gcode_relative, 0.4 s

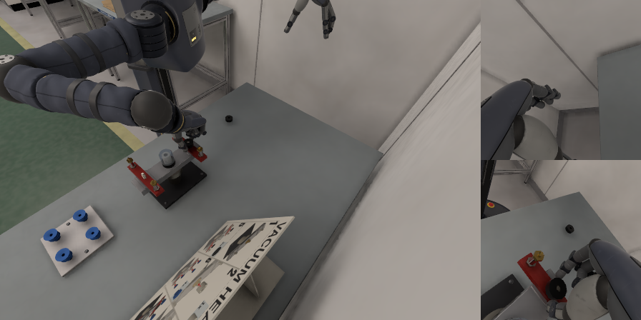R 254 -441 119, 1 0 -100, 11 99 0, 19, tips 13 23 125, 17 69 126, 6 45 69, -10 42 62, -21 41 56. L 523 -84 313, 0 0 -100, -100 0 0, 96, tips 15 12 123, 21 -106 124, 4 -106 125, -13 -107 122, -28 -104 102. Base. Camera 487 -830 587, -12 61 -78, 97 23 3

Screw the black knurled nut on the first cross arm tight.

T1 G91 G1 X0.0 Y0.0 Z0.0 A0.0 B0.0 C0.0 S3.7
T1 M100 (thumb) -8.1 11.3 -0.4
T1 M100 (index) 8.4 -10.8 -1.0
